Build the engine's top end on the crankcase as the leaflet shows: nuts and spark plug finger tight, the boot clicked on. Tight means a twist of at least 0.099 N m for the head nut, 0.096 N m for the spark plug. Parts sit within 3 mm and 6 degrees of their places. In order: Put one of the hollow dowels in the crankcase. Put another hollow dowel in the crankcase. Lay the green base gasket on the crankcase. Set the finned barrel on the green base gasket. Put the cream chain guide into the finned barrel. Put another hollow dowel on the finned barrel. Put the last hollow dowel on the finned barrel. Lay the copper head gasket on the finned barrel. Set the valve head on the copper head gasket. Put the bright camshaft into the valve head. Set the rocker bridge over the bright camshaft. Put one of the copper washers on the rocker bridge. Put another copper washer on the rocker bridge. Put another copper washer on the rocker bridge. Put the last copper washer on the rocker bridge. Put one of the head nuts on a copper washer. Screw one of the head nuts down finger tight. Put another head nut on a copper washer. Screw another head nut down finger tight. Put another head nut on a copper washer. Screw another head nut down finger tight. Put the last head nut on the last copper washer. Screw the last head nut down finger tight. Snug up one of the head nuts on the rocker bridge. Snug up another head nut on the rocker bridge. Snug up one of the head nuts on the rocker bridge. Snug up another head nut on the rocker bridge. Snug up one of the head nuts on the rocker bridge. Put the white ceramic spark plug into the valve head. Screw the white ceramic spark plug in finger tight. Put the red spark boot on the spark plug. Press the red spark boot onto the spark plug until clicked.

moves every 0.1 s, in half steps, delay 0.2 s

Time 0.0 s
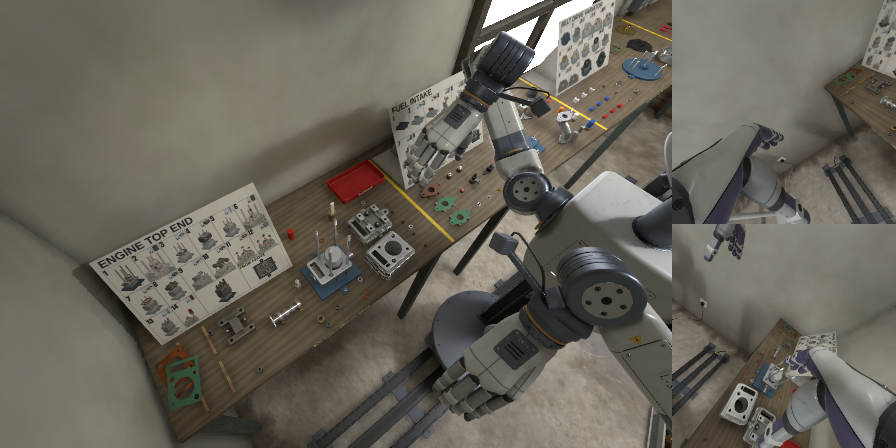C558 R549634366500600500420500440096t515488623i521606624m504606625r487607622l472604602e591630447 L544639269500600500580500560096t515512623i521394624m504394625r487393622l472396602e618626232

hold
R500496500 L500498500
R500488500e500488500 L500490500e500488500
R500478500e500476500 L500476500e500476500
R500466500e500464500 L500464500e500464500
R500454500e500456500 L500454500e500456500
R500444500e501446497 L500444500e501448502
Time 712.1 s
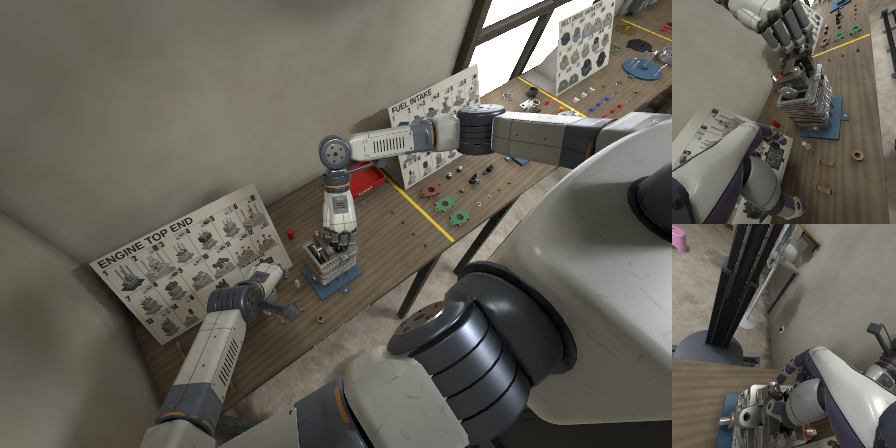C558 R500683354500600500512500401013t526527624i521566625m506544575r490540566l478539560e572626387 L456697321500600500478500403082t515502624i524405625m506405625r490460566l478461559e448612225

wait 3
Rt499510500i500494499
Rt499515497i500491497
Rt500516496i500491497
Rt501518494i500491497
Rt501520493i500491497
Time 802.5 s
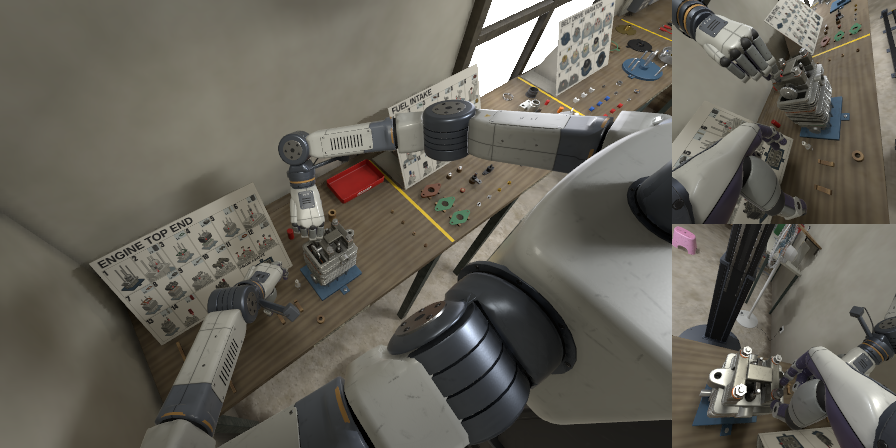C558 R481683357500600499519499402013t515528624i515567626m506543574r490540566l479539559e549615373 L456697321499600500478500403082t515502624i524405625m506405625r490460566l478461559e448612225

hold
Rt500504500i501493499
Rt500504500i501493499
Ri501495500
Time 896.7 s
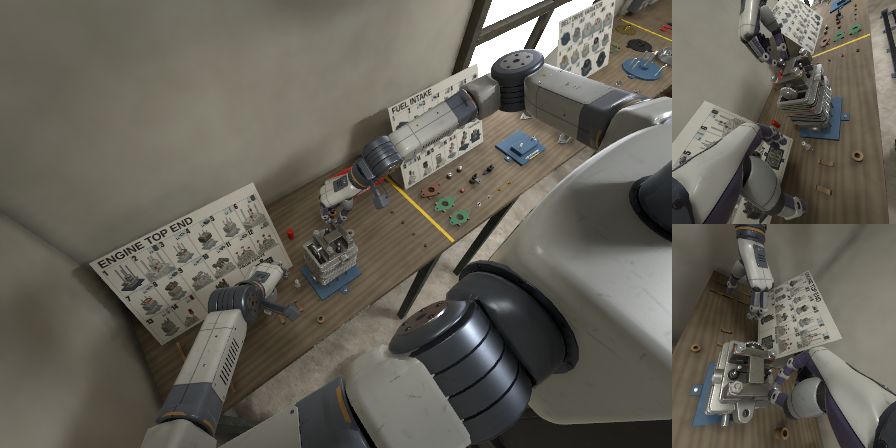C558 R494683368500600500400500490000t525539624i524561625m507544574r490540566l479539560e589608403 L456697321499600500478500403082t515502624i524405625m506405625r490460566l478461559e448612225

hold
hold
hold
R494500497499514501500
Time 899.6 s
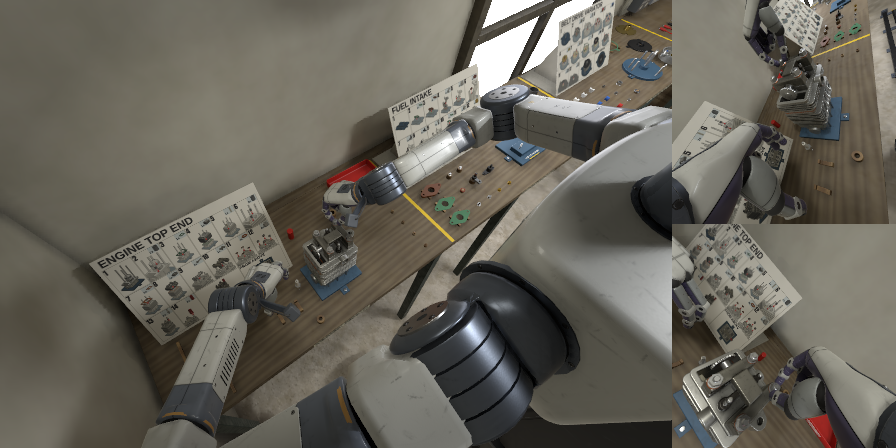C558 R495683368500600501416500555000t523539624i523561625m507544574r490540566l479539560e587623396 L457697321499600500478500403082t515502624i524405625m506405625r490460566l478461559e448612225

Rt503489500i500507500
Rt506487499
Rt508488498i500507500
Rt502487498i500506500
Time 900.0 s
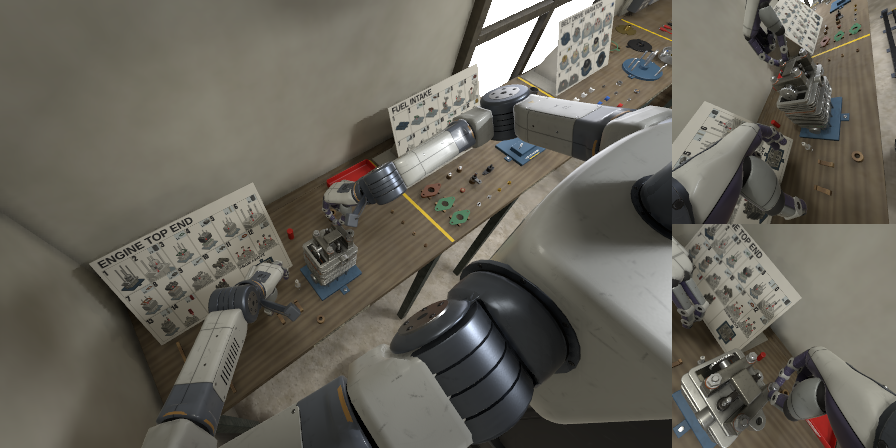C558 R495683368500600501416500555004t526534624i523562624m507544574r490540566l479539560e587623396 L457697321499600500478500403082t515502624i524405625m506405625r490460566l478461559e448612225

Rt495495501i499502501
Rt493500502i499500501
Rt494503502
Rt497503501i499498500
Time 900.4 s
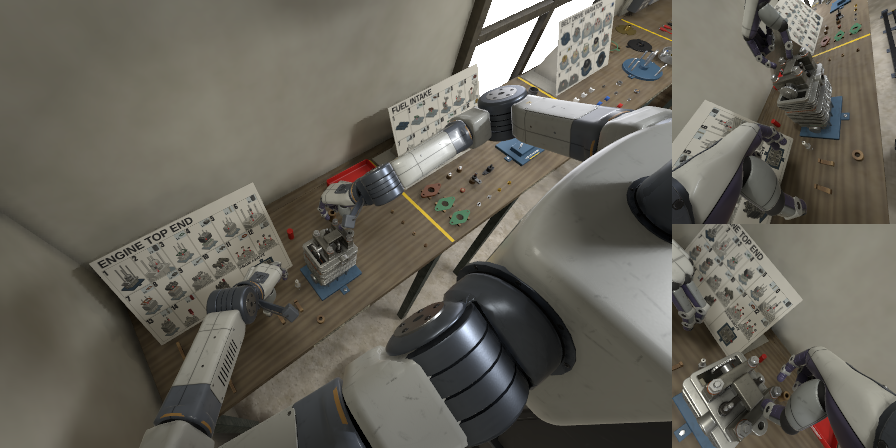C558 R494683367500600501416500555020t528522623i522569625m507544574r490540566l479539560e586623396 L456697321500600500478500403082t515502624i524405625m506405625r490460566l478461559e448612225

Ri499499500
Rt499501500
hold
hold
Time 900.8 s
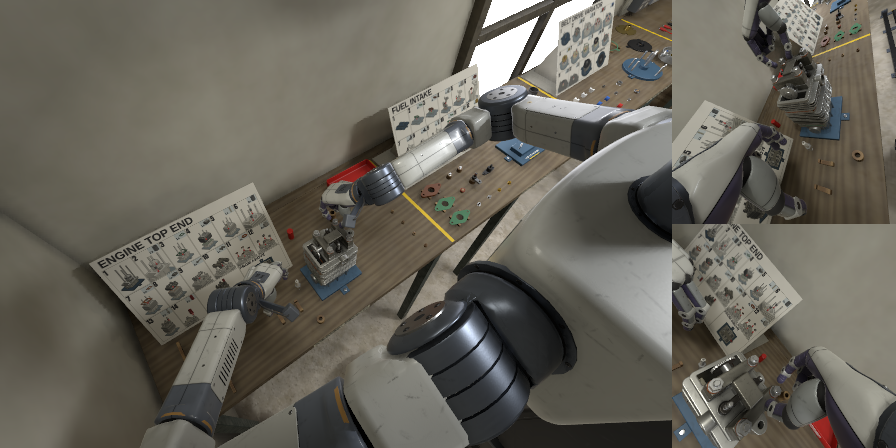C558 R494683367500600501416500555016t523525625i521567626m507544574r490540566l479539560e586623396 L456697321500600500478500403082t515502624i524405625m506405625r490460566l478461559e448612225

R500492500
R500482500
R497472500500496500500
R493468498500492500500
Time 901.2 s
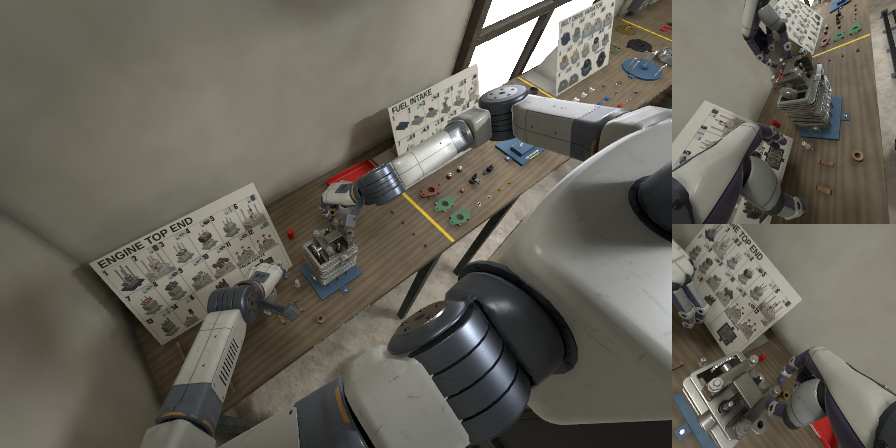C558 R494683367500600501416500555015t523526625i521567626m507544574r490540566l479539560e586623396 L456697321500600500478500403082t515502624i524405625m506405625r490460566l478461559e448612225

R489474494500484500500
R485486490500476500500e491478508
R482496487499468499500
R479498487500466500500
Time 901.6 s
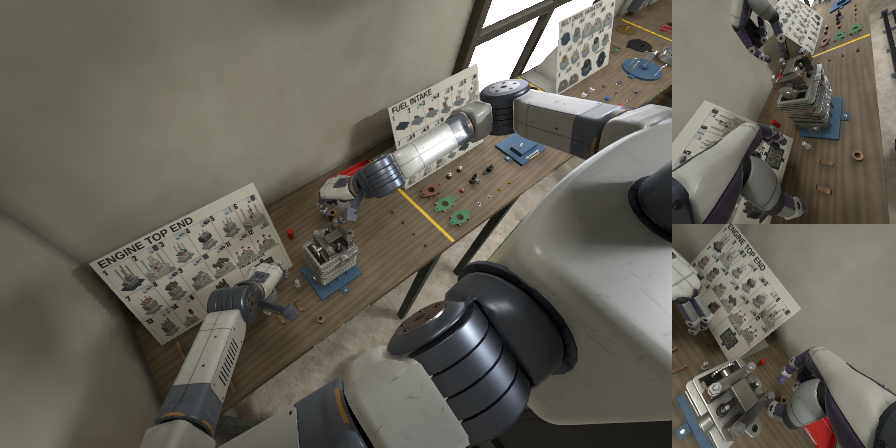C558 R493677367500600501413499549015t523526625i521567626m507544574r490540566l479539560e586620397 L456697321500600500478500403082t515502624i524405625m506405625r490460566l478461559e448612225

R479498487500464500500
R479500487500464500500
R478500488499462501500
R479500487499462501500
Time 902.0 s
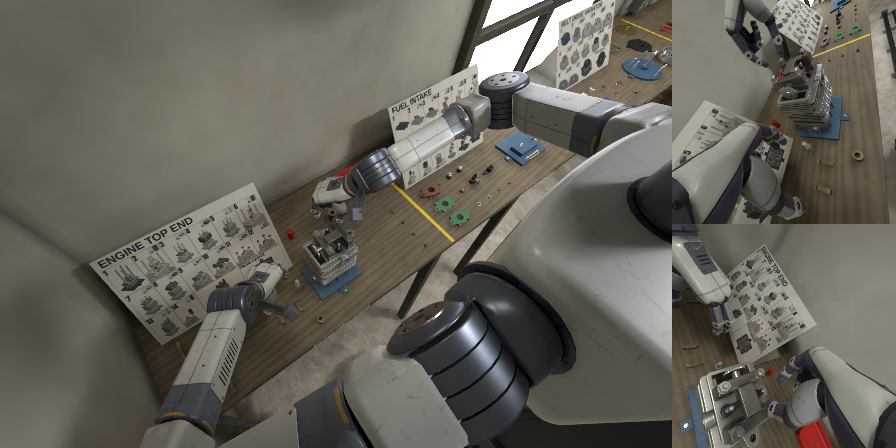C558 R489677364500600501404500528015t523526625i521567626m507544574r490540566l479539560e584617398 L456697321500600500478500403082t515502624i524405625m506405625r490460566l478461559e448612225

R478500488500462500500e483474502
R479500487500464500500e479472501
R479502487500466500500
R482502487499468501500
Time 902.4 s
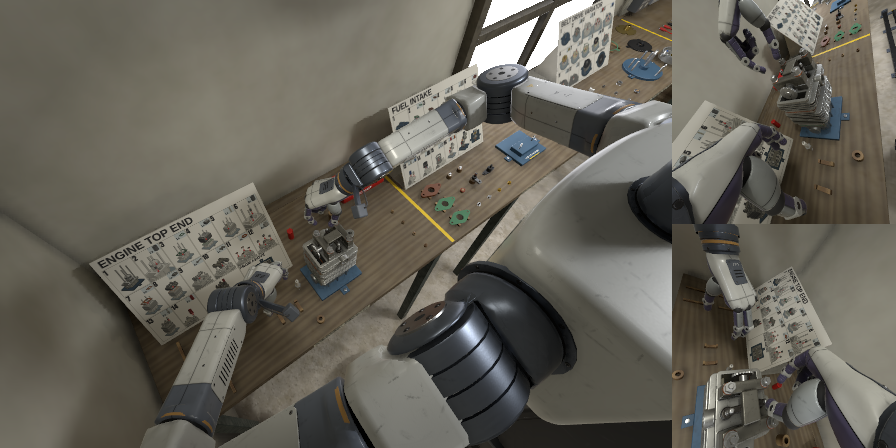C558 R485677362500600501400500503015t523526625i521567626m507544574r490540566l479539560e582613399 L456697321499600500478500403082t515502624i524405625m506405625r490460566l478461559e448612225

R485510490500472500500
R487518493500478500500
R492526494500486500500
R497528497
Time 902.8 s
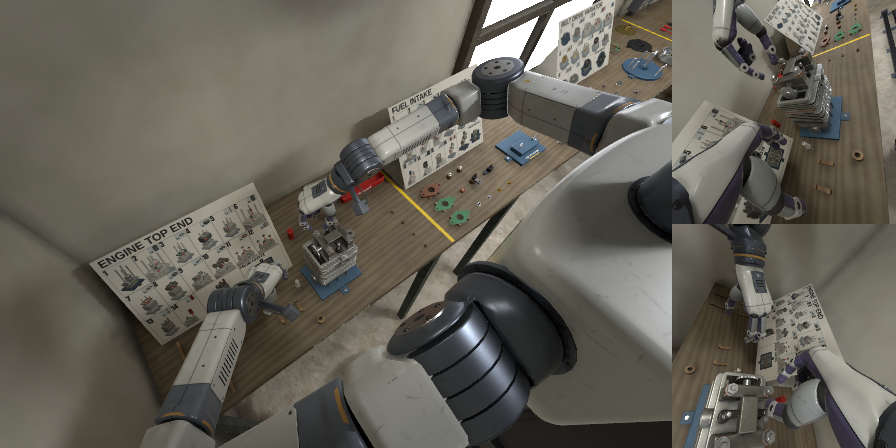C558 R481678359500600501401500483015t523526625i521567626m507544574r490540566l479539560e578609398 L456697321500600500478500403082t515502624i524405625m506405625r490460566l478461559e448612225

R500520500
R500512500
R500506500
R499504499
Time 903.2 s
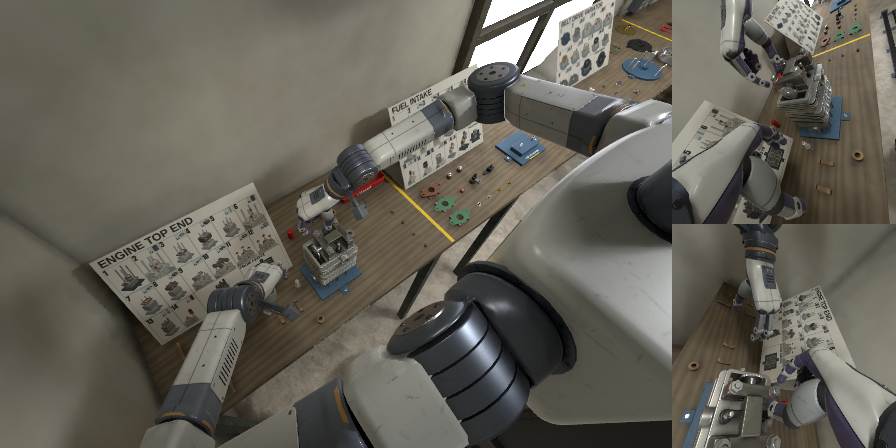C558 R480683359500600500402500479015t523526625i521567626m507544574r490540566l479539560e577611397 L456697321500600500478500403082t515502624i524405625m506405625r490460566l478461559e448612225

R499502499
hold
hold
hold
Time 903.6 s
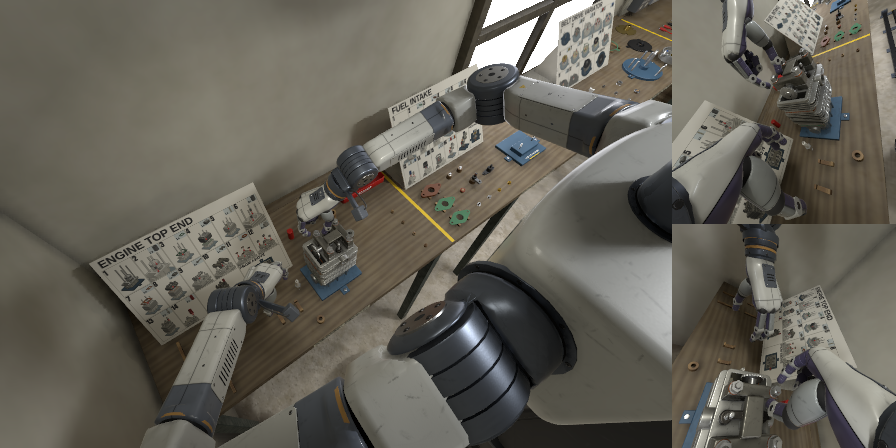C558 R480683359500600500402500479015t523526625i521567626m507544574r490540566l479539560e576612397 L456697321500600500478500403082t515502624i524405625m506405625r490460566l478461559e448612225

Rt500516499i501493500
Rt500522496i500486496
Rt501523495i500486496
Rt502527490i499486495
Rt502530487i499487495
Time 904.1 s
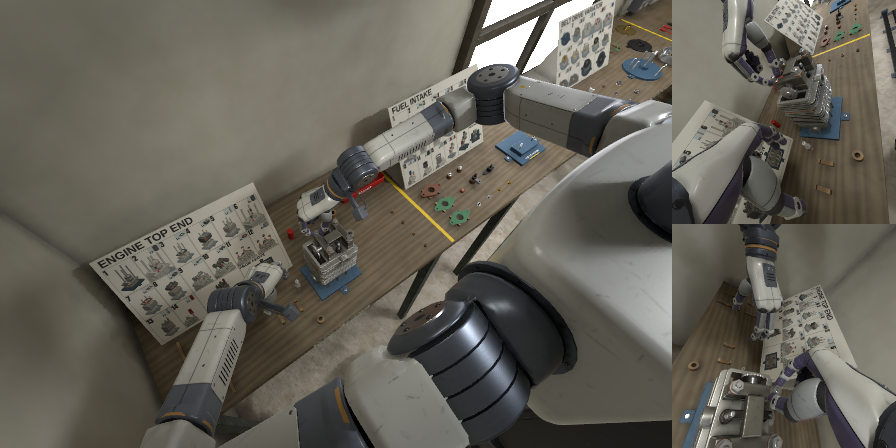C558 R481684359500600501402500479001t523535624i522559624m507544574r490540566l479539560e576612397 L456697321499600500478500403082t515502624i524405625m506405625r490460566l478461559e448612225

Ri499486494
Rt504527487
Rt506526487
Ri498484493
Rt506526487
hold
